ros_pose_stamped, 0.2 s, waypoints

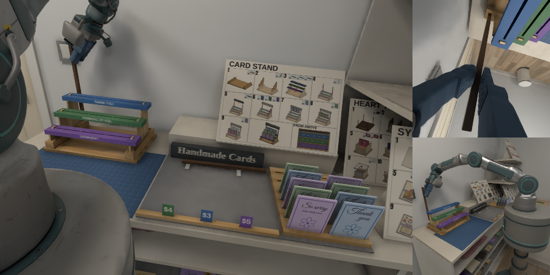R 823 56 302, 19 53 -83, -93 36 2, 10. Base. Camera -216 -193 478, 86 -25 -45, -24 -97 8
pose: {position: {x: 0.8228, y: 0.0562, z: 0.3020}, orientation: {x: -0.539, y: 0.790, z: 0.173, w: 0.236}}
gripper: {position: 0.0102}
base: {forward: 0.0000, left: 0.0000, turn_left: 0.000}

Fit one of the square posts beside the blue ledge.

pose: {position: {x: 0.8233, y: 0.0582, z: 0.2800}, orientation: {x: -0.539, y: 0.788, z: 0.176, w: 0.240}}
gripper: {position: 0.0005}
base: {forward: 0.0000, left: -0.0004, turn_left: 0.000}
